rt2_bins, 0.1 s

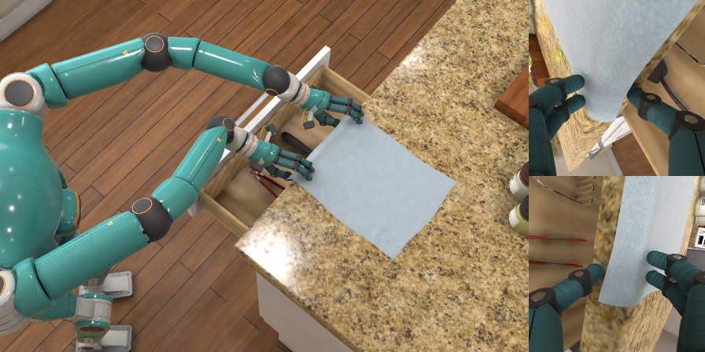R 706 86 194, 77 -32 -55, 51 -21 83, 44, tips 0 -23 145, 12 38 146, -12 39 147. L 849 232 193, 79 -23 -57, -55 16 -82, 43, tips 0 19 145, 12 -41 147, -12 -41 147. Camera 581 -570 1591, 3 43 -90, 100 -8 -1

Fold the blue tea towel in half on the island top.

0 128 129 129 128 128 128 159 128 122 129 128 129 129 128 128 128 128 128 130 128 128 131 161 128 135 129 128 129 128 128 128 128
